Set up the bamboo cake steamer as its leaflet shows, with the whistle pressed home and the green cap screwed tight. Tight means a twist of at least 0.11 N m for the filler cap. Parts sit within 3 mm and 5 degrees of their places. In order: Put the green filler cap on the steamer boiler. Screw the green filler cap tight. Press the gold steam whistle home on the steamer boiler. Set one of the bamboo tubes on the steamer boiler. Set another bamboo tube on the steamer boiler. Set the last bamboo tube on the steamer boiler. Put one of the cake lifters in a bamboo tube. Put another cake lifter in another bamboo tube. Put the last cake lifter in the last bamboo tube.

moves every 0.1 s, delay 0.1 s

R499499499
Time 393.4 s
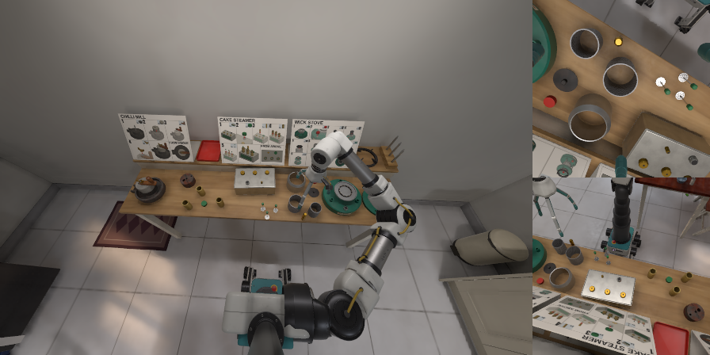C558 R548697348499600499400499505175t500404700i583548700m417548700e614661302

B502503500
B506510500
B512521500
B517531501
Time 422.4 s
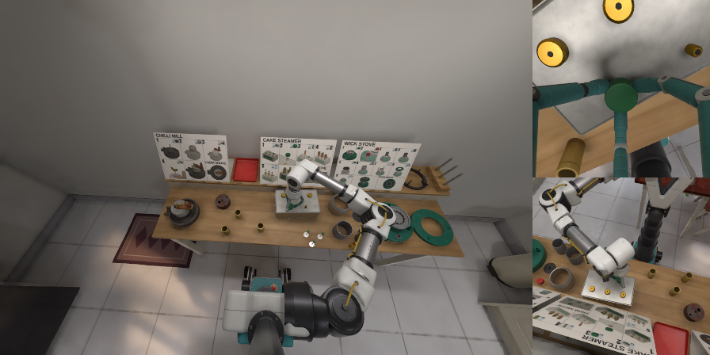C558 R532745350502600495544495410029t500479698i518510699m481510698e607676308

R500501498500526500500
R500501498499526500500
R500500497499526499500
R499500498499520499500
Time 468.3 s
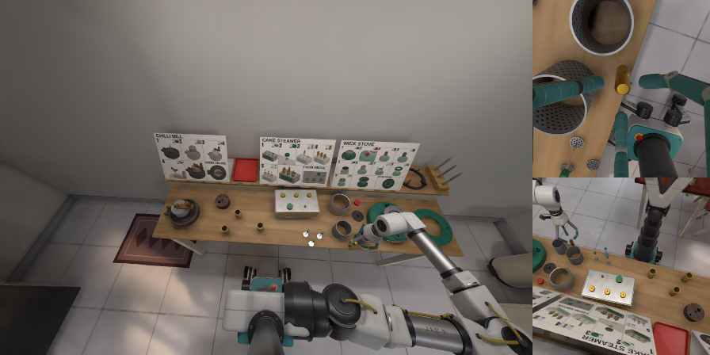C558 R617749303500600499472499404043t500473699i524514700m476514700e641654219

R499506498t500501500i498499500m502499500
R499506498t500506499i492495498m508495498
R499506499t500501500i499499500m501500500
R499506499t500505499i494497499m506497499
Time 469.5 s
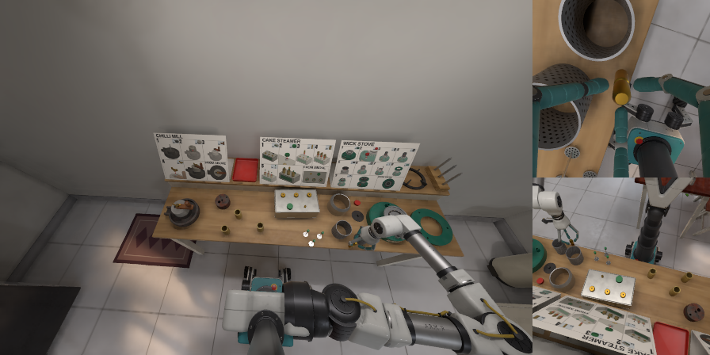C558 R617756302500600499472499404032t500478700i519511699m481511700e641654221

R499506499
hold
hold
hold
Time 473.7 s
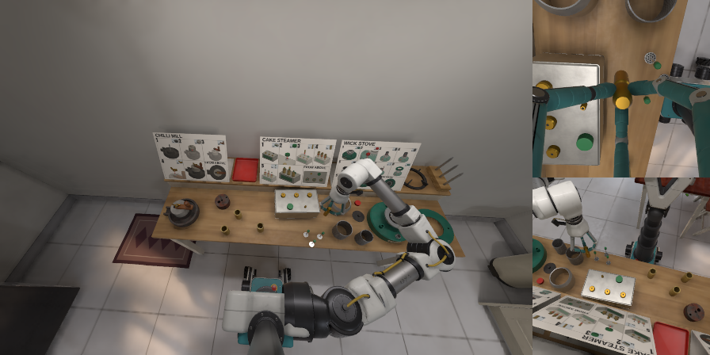C558 R571715336500600498453498412015t500488698i513507698m488507698e631667280

R457512531501506500500
R460517530501505500500
R465520528501505500500i469483485m530484485e478508530
R475520521500504500500
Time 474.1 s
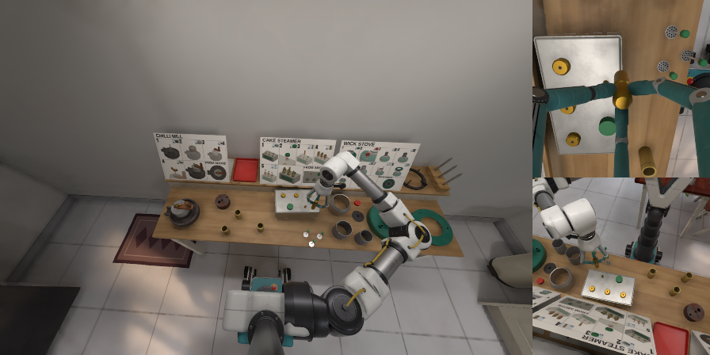C558 R560720346500600497449498414015t500488698i513507698m488507698e624670291

R485517513500503500500
R493511506
R497505501501501500500
hold
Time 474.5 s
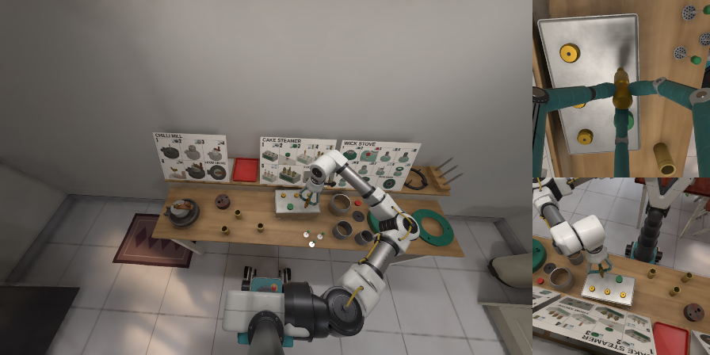C558 R554725351500600497445497416015t500488698i512508698m488508698e620671296

hold
hold
R500499499
R501500499500500501500
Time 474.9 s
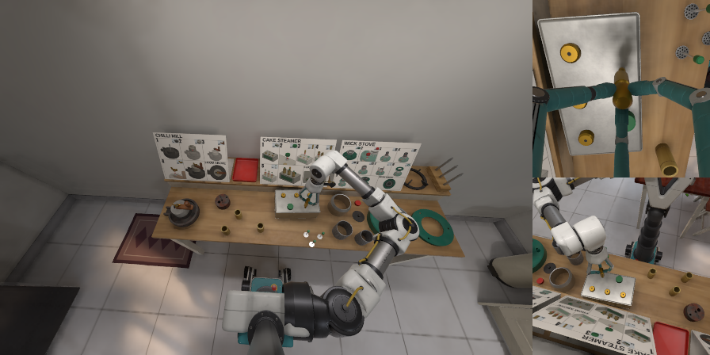C558 R554726351500600498445498417015t500488698i512508698m488508698e620671296

hold
R500501498
R499502498499500500500
R499502498
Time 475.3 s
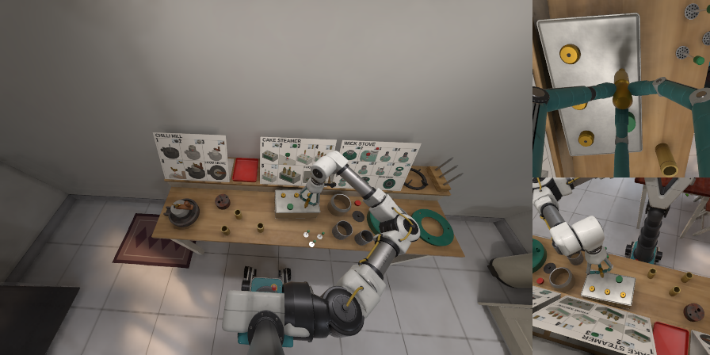C558 R554727351499600497445497417015t500488698i512508698m488508698e620671295

R499502498
R500502498
R500502499
R500503499
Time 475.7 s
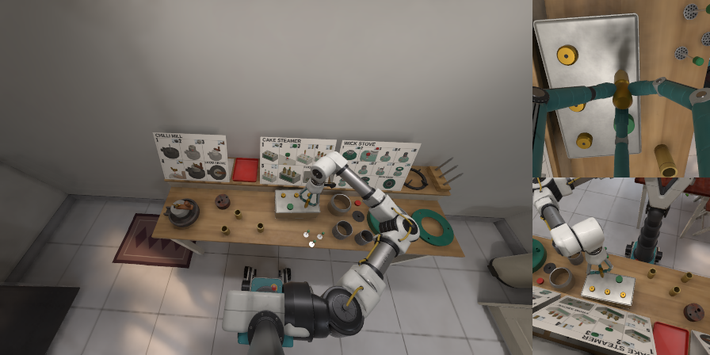C558 R554728351499600497445497417015t500488698i512508698m488508698e620672295

R499503499t500520493m531484485
R499503499
R498503499
R499503498
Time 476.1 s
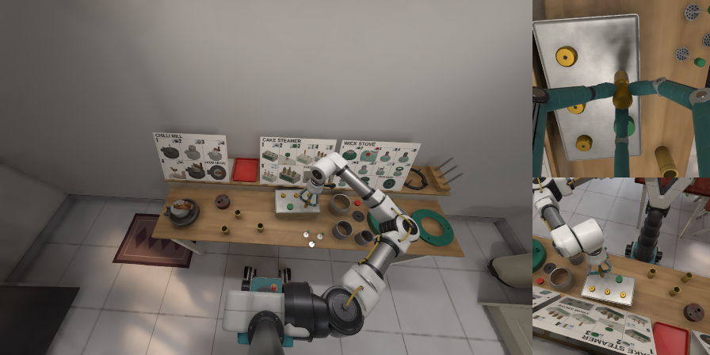C558 R554729351499600497445497417015t500488698i513508698m488508698e620672295

R499503498
R499503498
R499503499
R499503499
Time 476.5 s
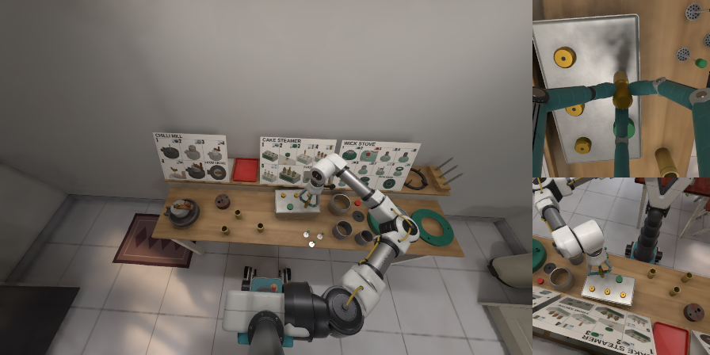C558 R554731351499600497445497417015t500488698i513508698m488508698e621673294

R499503499
R499503499
R498503499
R499502499
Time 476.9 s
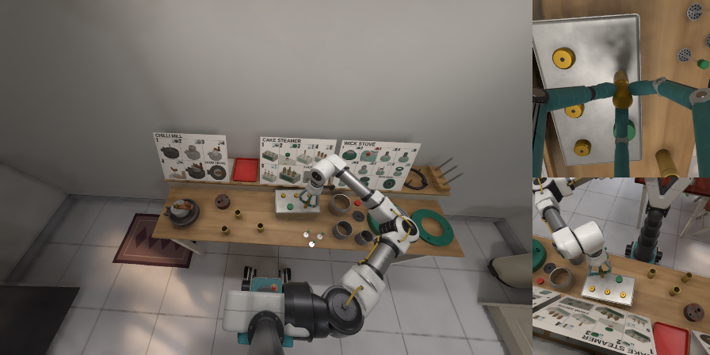C558 R554732351499600497445497417015t500488698i513508698m488508698e621673294

R499501499
hold
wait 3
R499500498i468483485
hold
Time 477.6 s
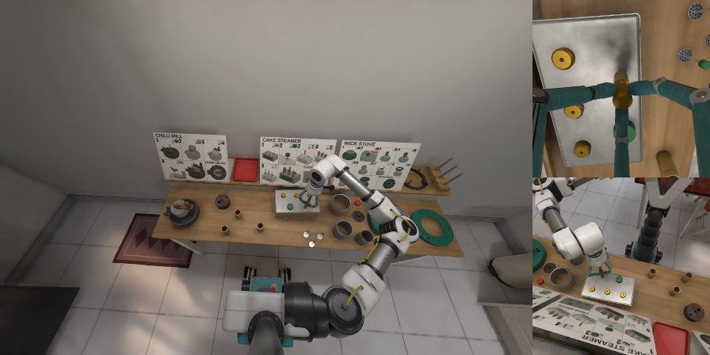C558 R554733351499600497445497417015t500488698i512508698m488508698e621674294

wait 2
R500502499t501523492i465481482m535482482
R500504499t501523491i464481481m536482481
R500506499t501523491
R500507498t501523491m536481481
R500508498
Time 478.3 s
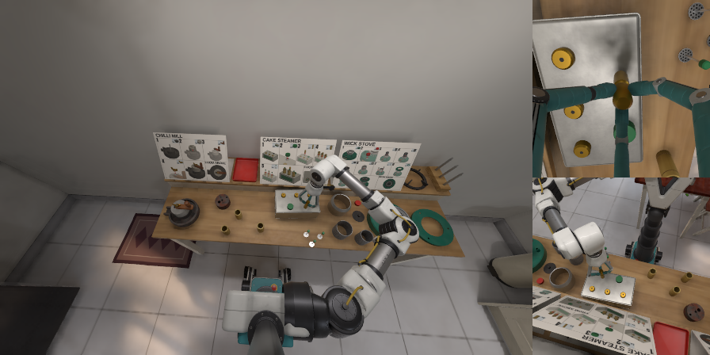C558 R555733351499600497445497417014t500488698i512508698m488508698e621674294

hold
R500509499
hold
Rt500526489i466480483m533480483
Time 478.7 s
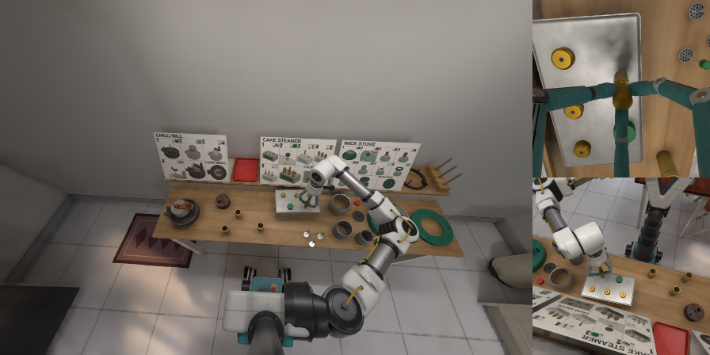C558 R555733352499600497445497417014t500488698i512508698m488507698e621674295

hold
hold
R500509498
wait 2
R499508498
R499506499
R500504499
R500503499
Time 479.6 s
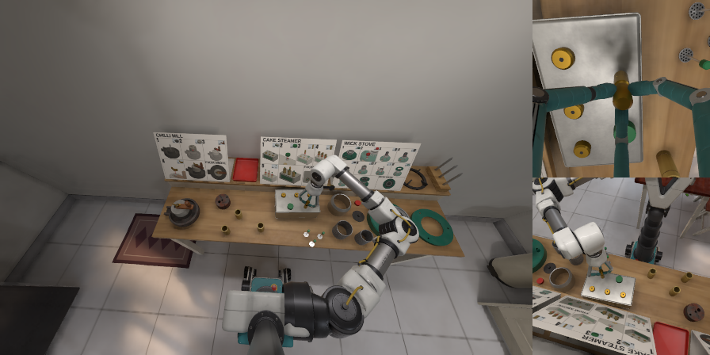C558 R555733352499600497445497417014t500488697i512508698m488507698e621674295

R500503498
R500503498
hold
hold
R499499499500500500500
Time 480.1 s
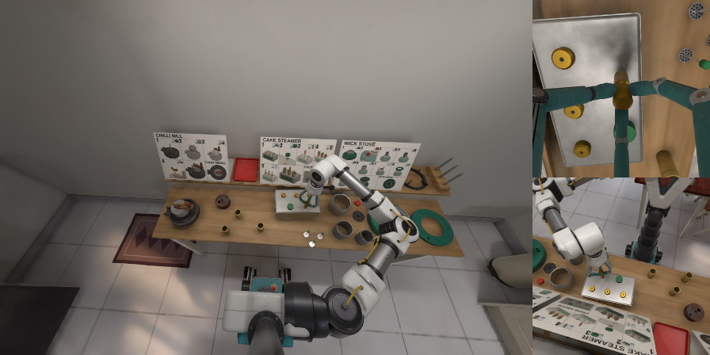C558 R555733351499600497445497416014t500488697i512508698m488507698e621674295

hold
hold
hold
R499499499
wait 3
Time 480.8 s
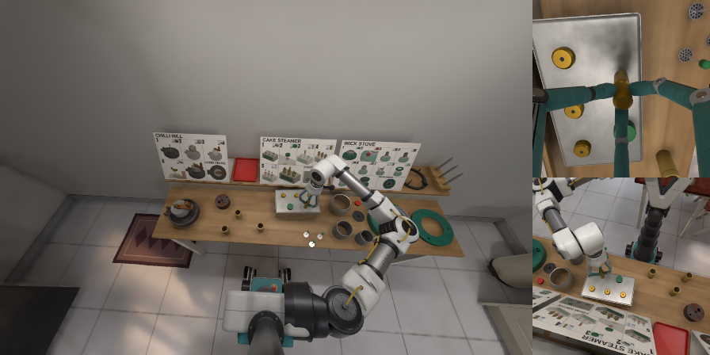C558 R554733351499600497445497416014t500488697i512508698m488507698e621674294

hold
Rt500513496i482489493m518490493
Rt500499500i500500501m500500501
Ri501500500m499500500
Rt500499500i501501500m499500500
Rt500499499i501501499m499501499
Rt500498500i502501500m498501500
Rt500490501i508504500m492505500
Rt500484502i513507501m487507501
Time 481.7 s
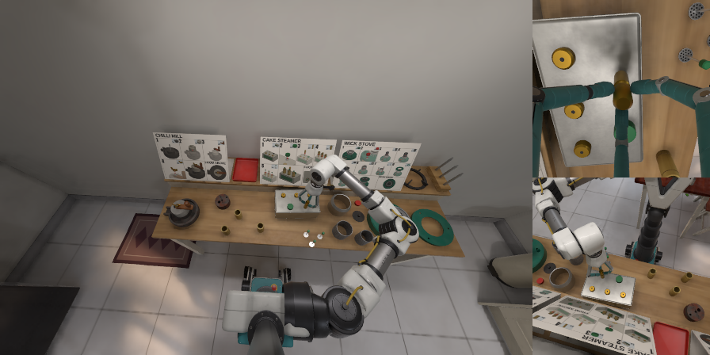C558 R554733351499600497445497416022t500484698i516510699m485509699e621674294

Rt500485501i512506500m488507500
Ri507504500
Rt500496500m497501500
hold
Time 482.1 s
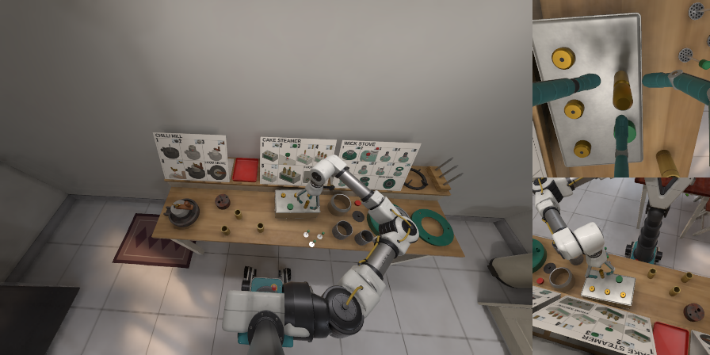C558 R554733351499600497445497417054t500466699i529517699m471517699e621674294

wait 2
R499493498
R498487497
R496474496
R492464494
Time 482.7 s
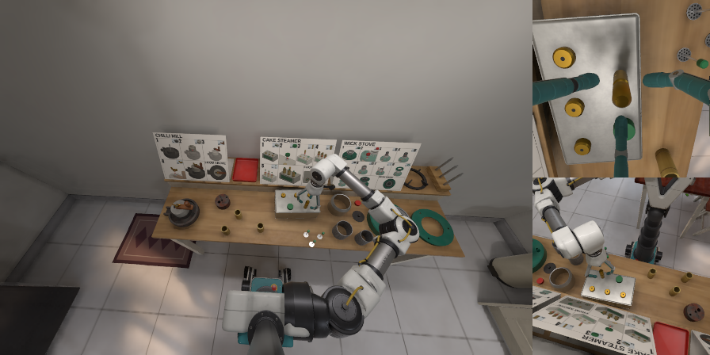C558 R554731350499600497445497417055t500466699i529517699m471517699e621673294

R482458492500502499500e495477510
R471460489500505499500e491468514
R459469487500507499500e486468518
R450481485500509499500
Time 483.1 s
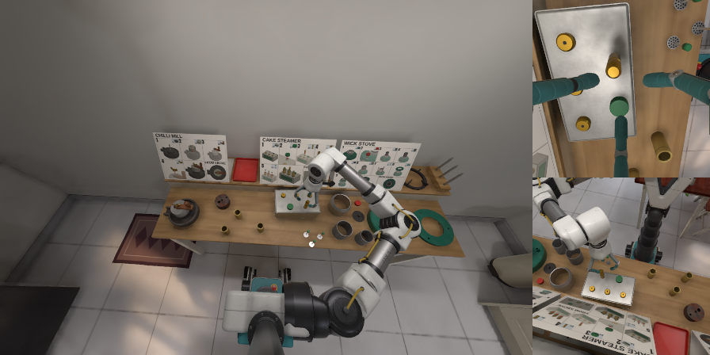C558 R548718348499600497442497418055t500466699i529517699m471517699e619667298

R447493482500509500500
R446502479500510500500
R448508477501510500500
R448512476501510500500
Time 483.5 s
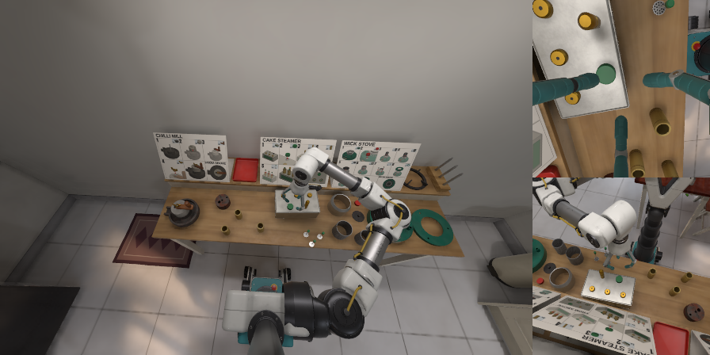C558 R532716343500600498434498425055t500466699i529517699m471517699e611662306

R448515477501510500500
R448518477500510500500
R449521479500510500500e467509522
R451524480500510500500
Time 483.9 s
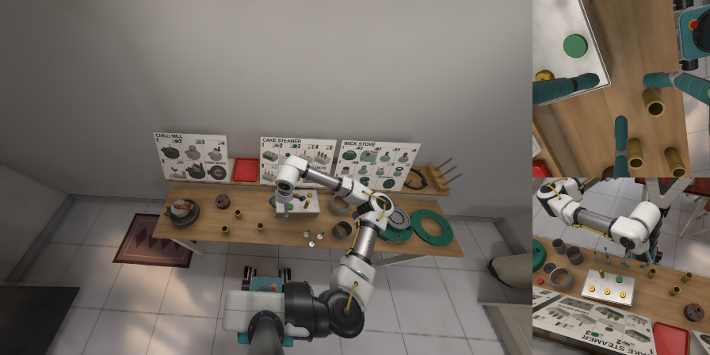C558 R513723334500600498425499434055t500466699i529517699m471517699e597665316

R453528481501510500500
R454531480501510500500
R457536481501510500500
R461539483500510500500
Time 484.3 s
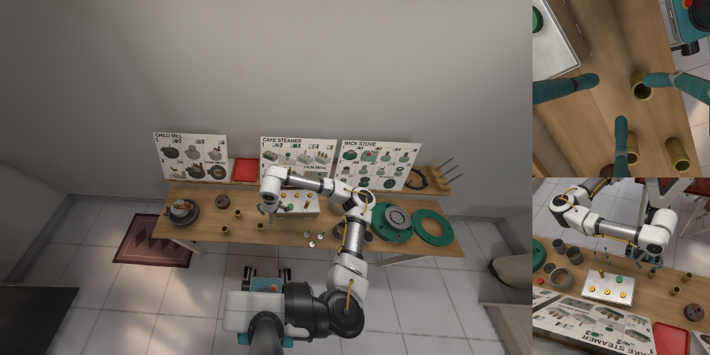C558 R500730329501600499418500442055t500466699i529517699m471517699e588667321

R470542487500507500500
R479542490500505500500
R488536494
R494529496
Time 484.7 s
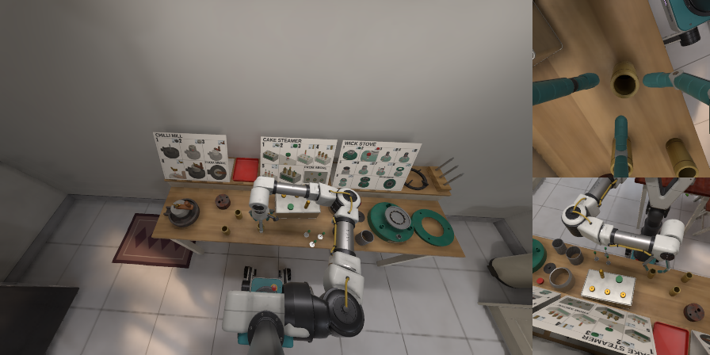C558 R491744325501600499414500449055t500466699i529517699m471517699e579675324

R497517498
hold
R499502499
hold
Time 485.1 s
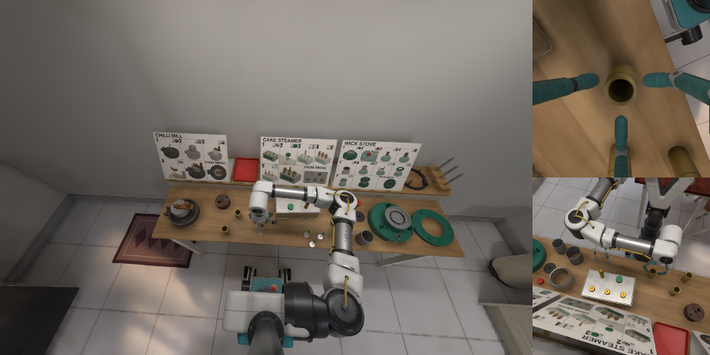C558 R490750324501600499414500450055t500466699i529517699m471517699e578679323

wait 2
R499500499t500502500i498499500m503499500
R498502500500499501500t500506499i493495499m508495499
R498504500t500501500i499499500m502499500
R498505500m498501500
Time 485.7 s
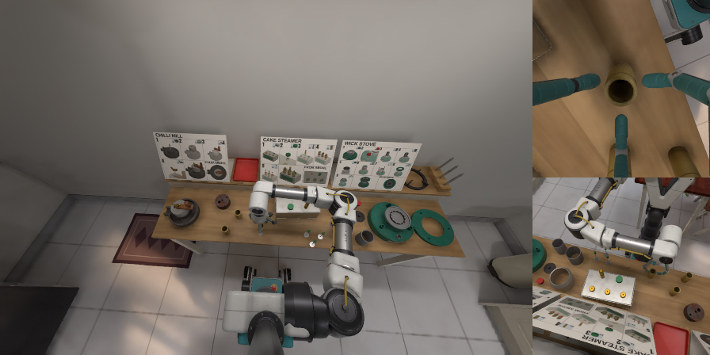C558 R490751324500600499414500449049t500469699i526515699m474515699e578680323

R499505500
R499506500
R499506500
R499506499
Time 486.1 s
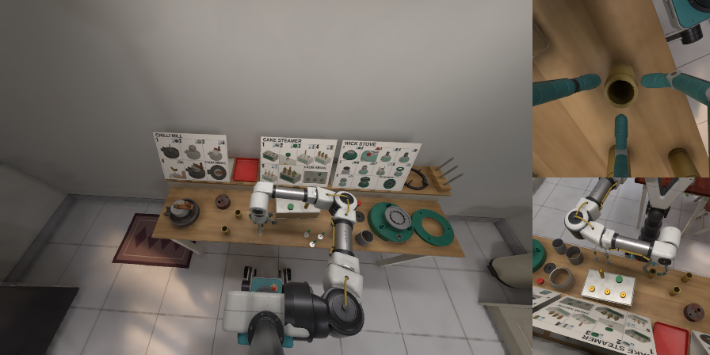C558 R490753325500600499414499449051t500468699i527516699m472516699e578681323

R499506499
R499506499
R499506499
R499505500
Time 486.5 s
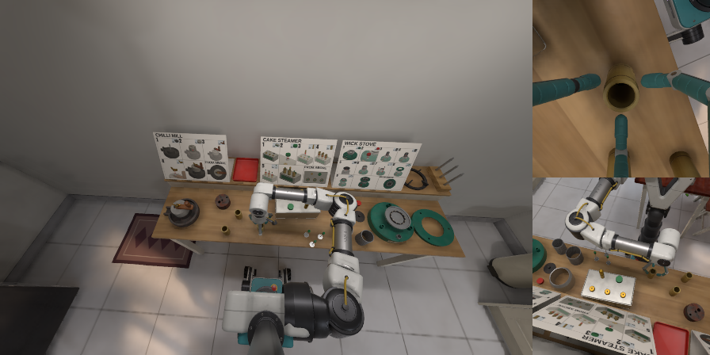C558 R490755325500600499414499449051t500468699i527516699m472516699e578682322

R499505500
R499505499
R499505499
hold
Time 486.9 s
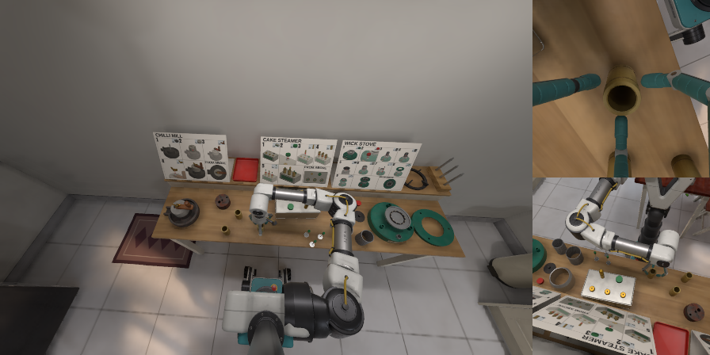C558 R490757325500600499414499449051t500468699i527516699m472516699e578683322

hold
hold
hold
Rt500505500i496498500m504498500
Rt500510500i491495500m509495500
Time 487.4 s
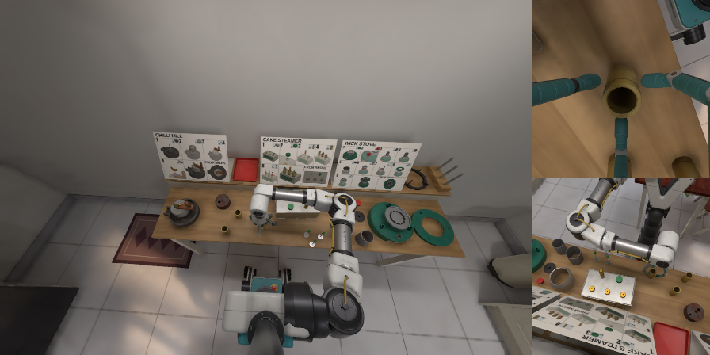C558 R490758325500600499414499449051t500468699i527516699m472516699e578684322

R498499499t500506500i495497500m505497500
Rt500504499i495497499m506497499
Rt500507498i489494497m511494497
R499499499t500512496i483491494m517490494
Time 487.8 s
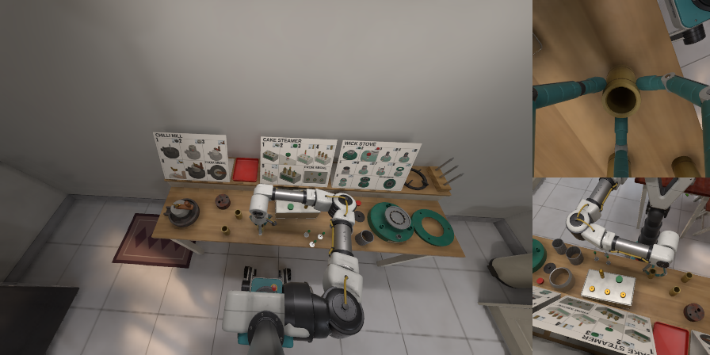C558 R489758325500600499414499449037t500475699i522512699m478513699e578684322

Ri484491495
hold
hold
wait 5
R499492499
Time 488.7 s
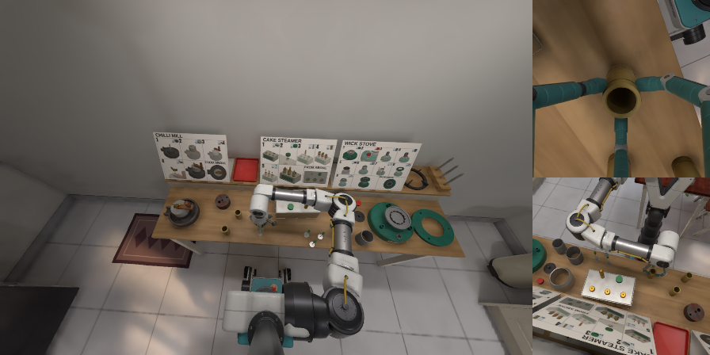C558 R489758325500600499414499449035t500477698i520512699m479512699e578684322

R499484499
R501472500
R503462500
R503453501
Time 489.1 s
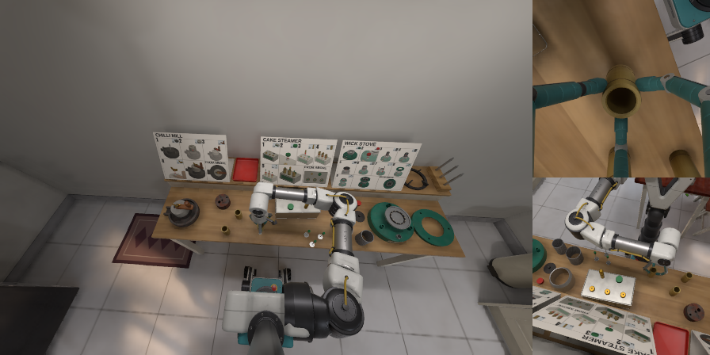C558 R490753325500600499414499449035t500477698i520512699m479512699e578682323

R502447502
R502443504
R504443507e504467502
R509447513
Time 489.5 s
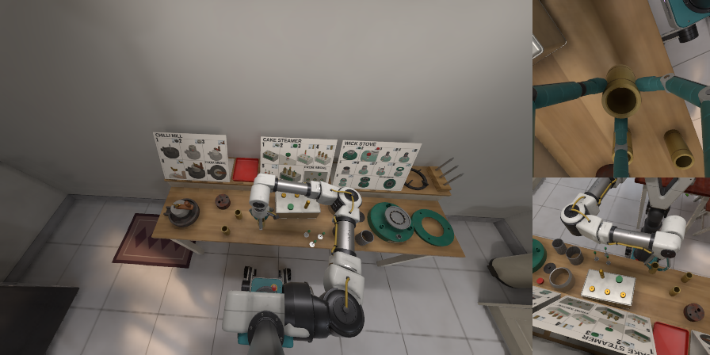C558 R491735326499600499414499449035t500477698i520512699m479512699e579673324

R515453519
R524463526
R531471531
R537479533
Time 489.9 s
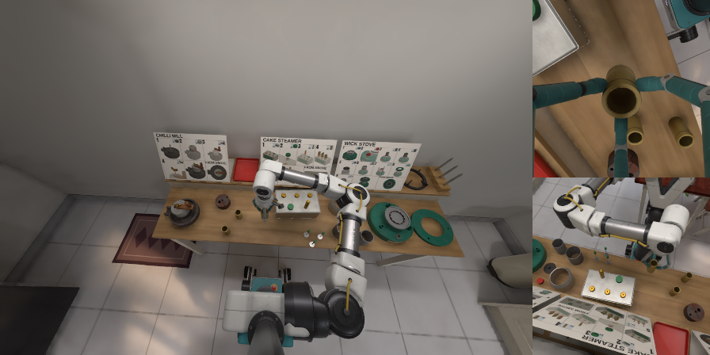C558 R497721333500600499414499449035t500477698i520512699m479512699e582665324

R541485533
R543489533
R545492533
R546493532501500499500
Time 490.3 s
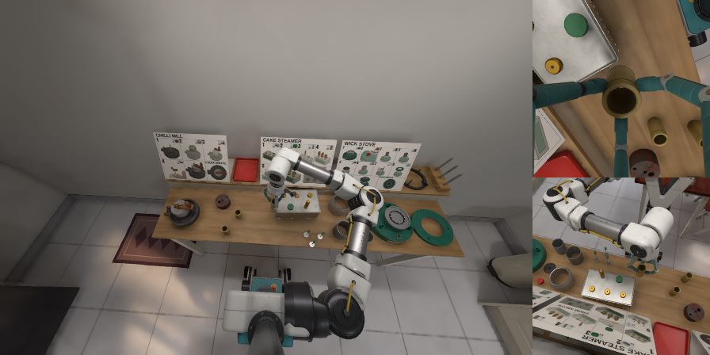C558 R510717345499600499414499449035t500477698i520512699m479512699e592662319

R547495530
R547496528
R548496527
R549497526
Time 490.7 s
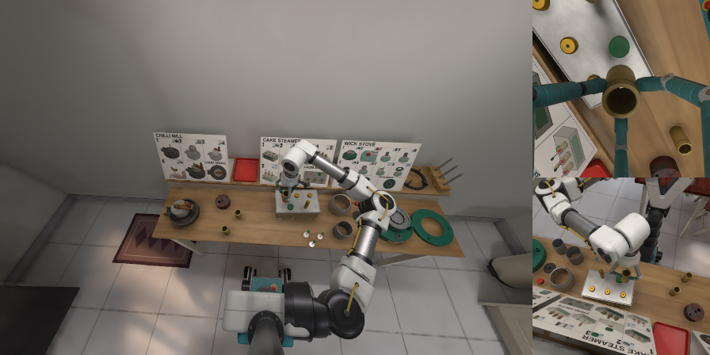C558 R528715356500600499414499449035t500477698i520512699m479512699e603661312

R550497524t500510498i485490495m516492495
R550500522
R551503519
R552508516
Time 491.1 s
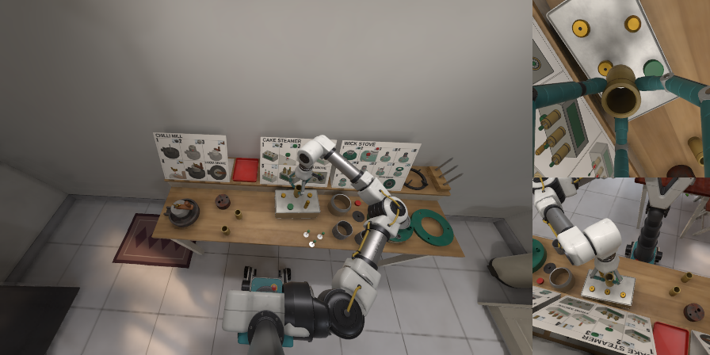C558 R543715364500600499414499449035t500476698i521511699m480512699e608661308

R551512514
R544519511
R535524508i484492495
R522526504
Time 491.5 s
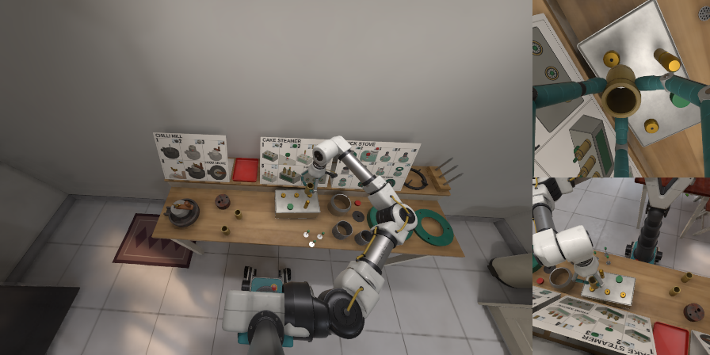C558 R559720369500600499414499449035t500476698i521511699m480512699e615662302

R512524500
R504515499
hold
hold
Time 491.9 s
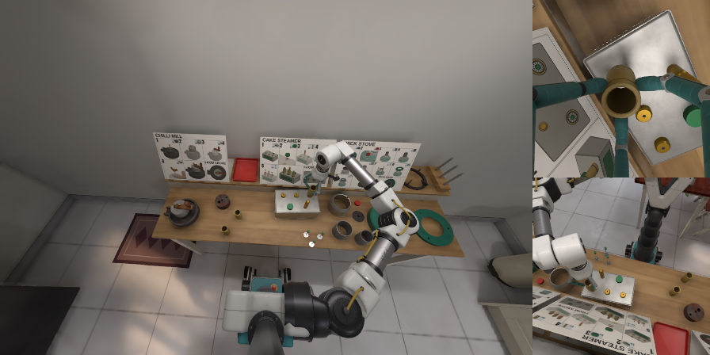C558 R563728369500600499414500449035t500476698i521511699m480512699e617666299

R499499499
R499499499
hold
R498499499
R497499500m515491495
R496500500
R496502500
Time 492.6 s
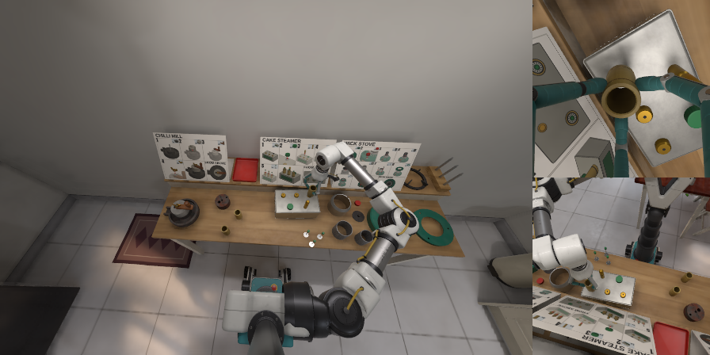C558 R563728370500600499414500449035t500476698i521511699m479512699e617666299

R497503500
R498503499
R499503499
R499503499
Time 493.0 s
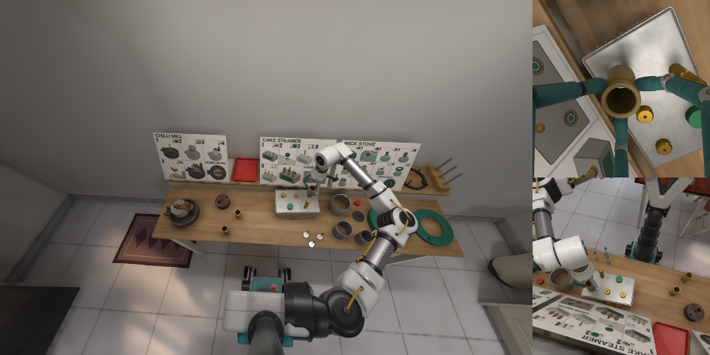C558 R563730370500600499414500449035t500476698i521511699m479512699e617667300

R499504499
R498504499
R498504499
R498504499499500500500
